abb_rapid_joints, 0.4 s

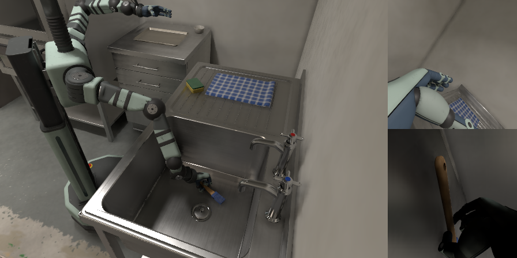R joints 80 31 -33 66 -43 38 -49, 466 -559 10, 21 -46 -86, 93 36 4, 7, tips 13 25 90, 15 52 92, 5 37 54, -8 36 48. L joints 139 64 62 119 15 7 27, 531 118 596, 26 -96 -6, -96 -26 5, 81, tips 13 10 103, 18 -89 104, 3 -89 105, -11 -90 102. Torso joints 655. Camera 128 -1158 995, 31 68 -66, 91 -41 0
T_ROB_R: MoveAbsJ [80.0,31.0,-32.6,66.0,-43.1,37.6,-49.1], vmax, fine, tool0;
T_ROB_R: g_MoveTo 7.2;
T_ROB_R: Set_thumb [13.3,24.9,90.0];
T_ROB_R: Set_index [14.8,52.0,91.7];
T_ROB_R: Set_middle [5.3,37.4,54.1];
T_ROB_R: Set_ring [-8.2,36.0,48.1];
T_ROB_L: MoveAbsJ [139.1,64.4,62.4,119.2,15.2,7.4,26.9], vmax, fine, tool0;
T_ROB_L: g_MoveTo 80.6;
T_ROB_L: Set_thumb [12.6,10.3,103.3];
T_ROB_L: Set_index [17.8,-89.0,104.3];
T_ROB_L: Set_middle [3.3,-89.5,105.3];
T_ROB_L: Set_ring [-10.6,-90.1,102.1];
Set_torso [654.8];

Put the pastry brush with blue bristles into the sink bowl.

T_ROB_R: MoveAbsJ [77.1,31.4,-30.6,63.0,-41.4,37.6,-47.8], vmax, fine, tool0;
T_ROB_R: g_MoveTo 3.2;
T_ROB_R: Set_thumb [13.5,27.5,88.8];
T_ROB_R: Set_index [15.1,48.0,90.6];
T_ROB_R: Set_middle [5.3,37.4,56.9];
T_ROB_R: Set_ring [-8.7,34.7,50.1];
T_ROB_L: MoveAbsJ [139.0,64.2,62.4,119.0,15.1,7.4,26.9], vmax, fine, tool0;
